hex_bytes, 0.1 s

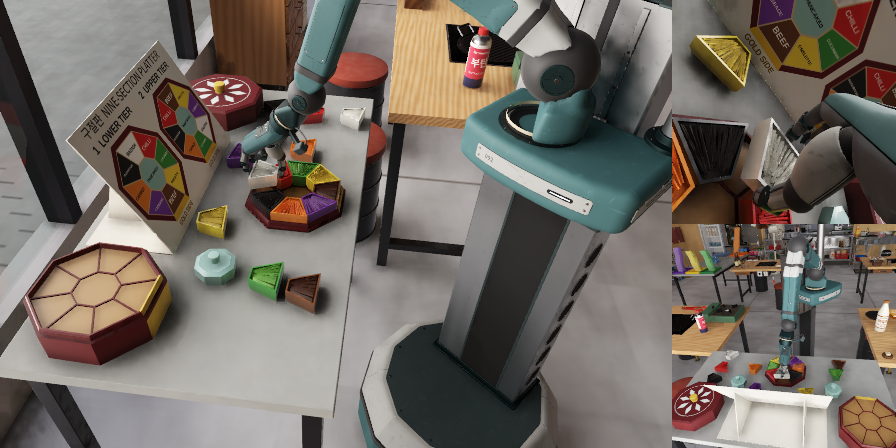R -137 716 979, 8 97 21, -99 7 8, 36, tips 15 12 124, 15 83 126, 7 44 64. Base. Camera 793, 2 67 75, 100 -3 0

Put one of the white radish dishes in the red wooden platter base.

80B8058377FD8077FBC64800800800800800800800800800800800800
